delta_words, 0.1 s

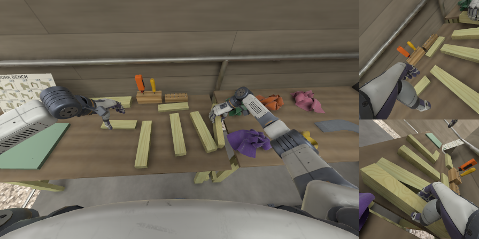R 240 619 475, 0 100 0, -100 0 -6, 32, tips 15 20 125, 22 68 126, 4 66 125, -13 65 122, -28 63 109. L -291 435 344, 0 100 0, -26 0 -97, 82, tips 15 2 124, 21 -95 126, 4 -95 126, -12 -96 122, -28 -96 106. Base. Head 0 52. Camera 684, 0 79 62, 100 0 0

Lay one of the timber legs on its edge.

R left 3 down 6 near 1 tipnear 3 ccw 3 close 15t501533490i499482494m500492497r500496499l500498500 L right 0 open 1t500500500m500499500r500500500l500500500 B500500500 E499500
